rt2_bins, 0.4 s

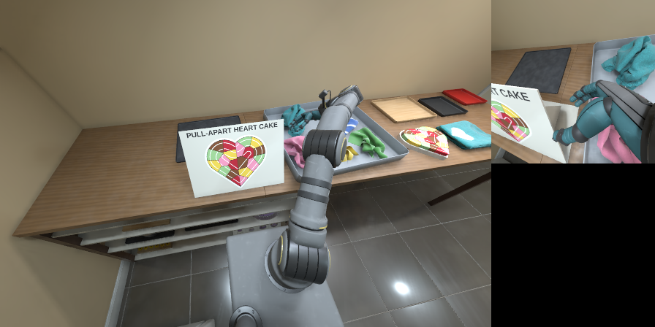R 517 -155 227, -31 78 -54, 86 0 -50, 57, tips 13 5 104, 18 74 106, 4 74 105. Base. Head -10 52. Camera 14 145 682, 61 -11 -79, -17 -98 0

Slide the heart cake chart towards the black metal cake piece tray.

0 134 112 138 128 128 128 4 128 117 128 128 139 127 128 139 128 128 128 128 128 128
